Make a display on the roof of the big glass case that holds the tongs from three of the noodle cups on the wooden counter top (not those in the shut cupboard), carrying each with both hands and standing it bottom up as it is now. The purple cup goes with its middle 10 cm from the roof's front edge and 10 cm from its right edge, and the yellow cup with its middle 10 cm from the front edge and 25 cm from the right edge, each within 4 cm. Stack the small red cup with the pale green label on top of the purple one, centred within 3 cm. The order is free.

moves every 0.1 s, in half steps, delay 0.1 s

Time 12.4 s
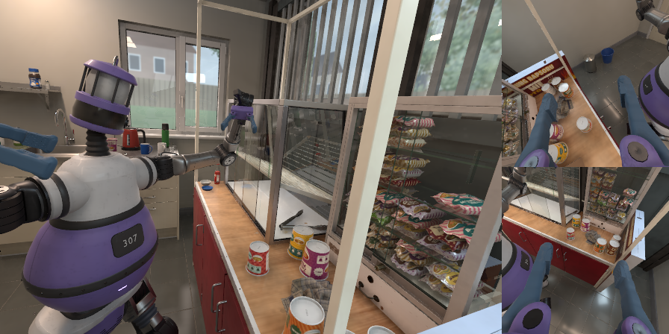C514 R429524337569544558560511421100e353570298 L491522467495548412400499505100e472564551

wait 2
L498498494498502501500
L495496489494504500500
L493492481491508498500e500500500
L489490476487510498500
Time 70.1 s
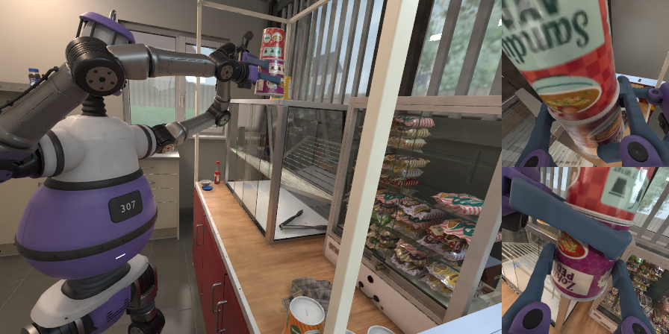C514 R514477479568505573573500431093e415486389 L519465480584524452450501413096e460514557

hold
hold
R502500501500500500507 L518504513
R502502501 L533504528
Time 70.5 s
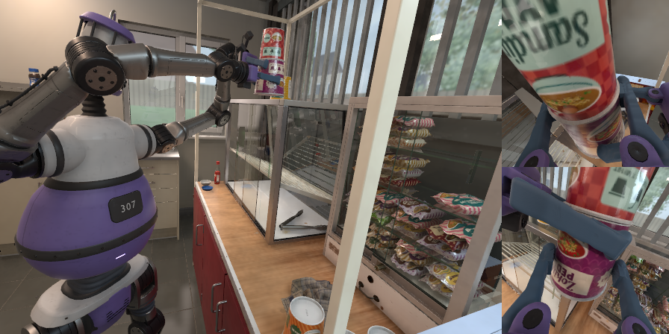C514 R514477479568506573573500431093e415486389 L519465481584524452450501413096e460514557

R500504500 L539506535
R496502495 L535504534
R488500487502500499500 L527506528
R482500480 L521508521500498500500
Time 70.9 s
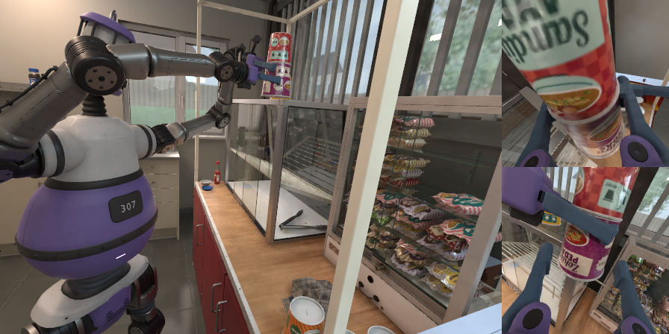C514 R513477479568506573573500431100e415486388 L527466488584524452451500413096e460517558

R473502472 L521508523500492500500
R469506465 L523504529500484500500
R467514457 L529504537501480502500
R466522456 L538504547501476502500
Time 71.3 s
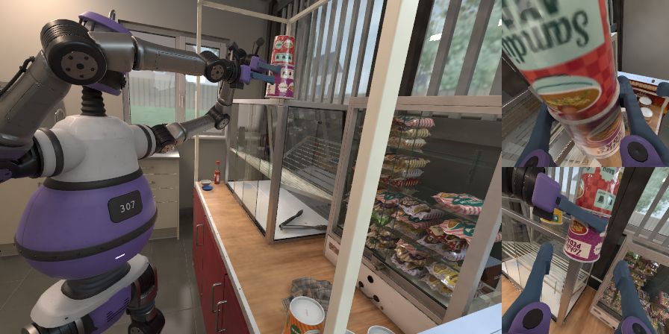C514 R507478472569505573573500431100e411482379 L531467493588524459458500409096e460518559

R469526457 L540504551500474500500
R473528458 L538504554500472500500e496496501
R482528466 L537504556500472500500
R488528474 L535504559500472500500
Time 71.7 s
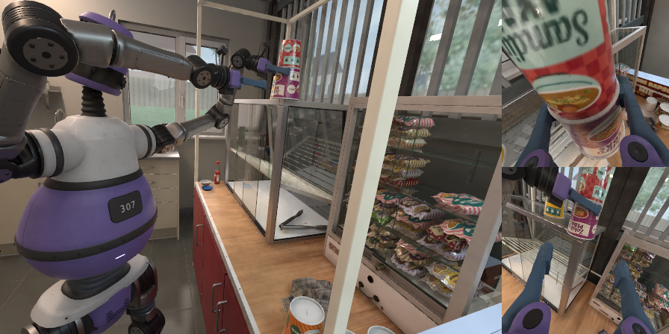C514 R500484462569504573573500431100e406479366 L539467505594524477476500403096e460517558

R493524483 L534504561500470500500
R497516488 L532504560500470500500
R498508494 L530504560500472500500
L530504560500472500500
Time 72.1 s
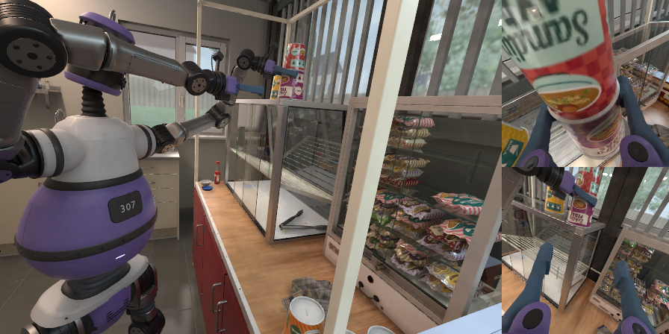C514 R498488458568505573573500432100e406480360 L546467518597524497497500400096e461517558

L527504557500474500500
L523504552500478500500
L520504546500488500500
L518504541
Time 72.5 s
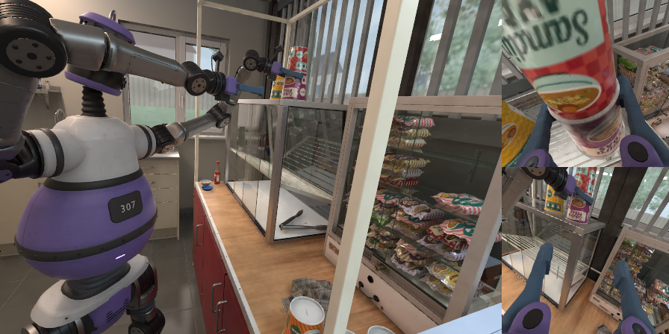C514 R498488458568505573573500432100e406480360 L551467529596524514514500401096e462516557

L516504533
L511504524e493498506
L508504512
L504504505
